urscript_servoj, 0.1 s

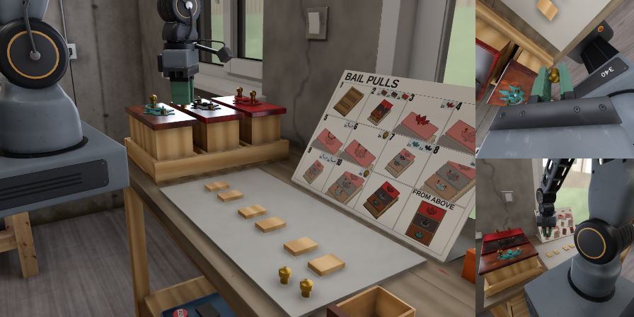R joints 3 1 138 -1 41 -138, 348 -17 219, 0 -1 -100, -71 -71 1, 17. Torso joints 581. Base. Camera -81 -795 376, 56 76 -32, 80 -60 0
servoj([0.0530, 0.0146, 2.4128, -0.0130, 0.7130, -2.4015])
rq_move(208)
set_torso([0.581])
set_base([0.000, 0.000, 0.0000])

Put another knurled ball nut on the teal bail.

servoj([-0.1461, 0.0340, 2.3542, 0.0053, 0.7526, -2.5912])
rq_move(254)
set_base([0.000, 0.000, 0.0002])
